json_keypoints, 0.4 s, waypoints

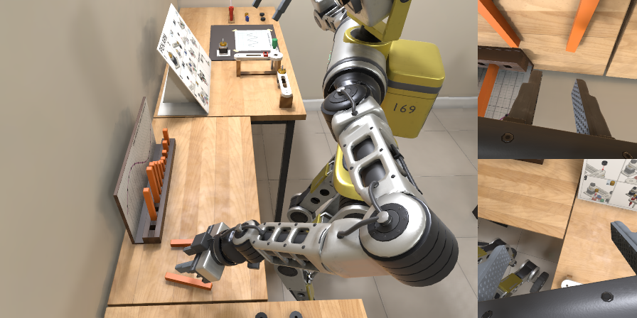R 335 -279 377, 41 40 -82, 71 -70 1, 110. L 327 438 85, 72 -1 -69, 0 100 -1, 34. Base. Camera 101 781 769, 21 -69 -69, -96 -29 0
{"right": {"points": [286.0, -328.0, 475.6, 288.7, -233.7, 377.0, 381.0, -325.2, 377.7]}, "left": {"points": [240.2, 438.8, 167.3, 327.2, 464.9, 84.4, 326.9, 411.0, 84.7]}, "base": [0.0, 0.0, 0.000]}

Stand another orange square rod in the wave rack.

{"right": {"points": [286.2, -327.5, 475.6, 288.9, -233.1, 377.1, 381.3, -324.6, 377.8]}, "left": {"points": [236.2, 444.4, 166.8, 319.2, 476.5, 81.8, 322.3, 422.6, 81.7]}}
